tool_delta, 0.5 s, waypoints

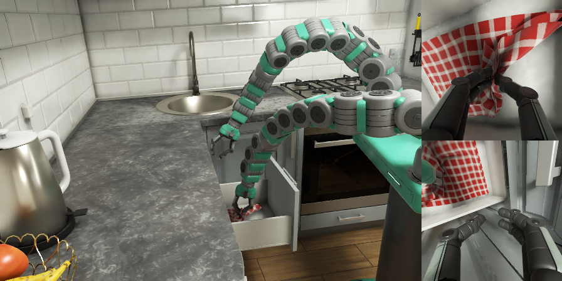R -2 602 1401, -52 85 -6, -85 -52 1, 22, tips 0 -20 146, 12 19 146, -12 19 147. L 88 860 1312, -23 97 10, 96 24 -14, 1, tips 0 12 147, 12 -6 148, -12 -7 148. Camera 1324, -2 36 93, 100 6 0

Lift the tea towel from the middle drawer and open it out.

R500500500500500500501t500500500i500500500m500501500 L500483475507501504499t500485493i500512494m500511495
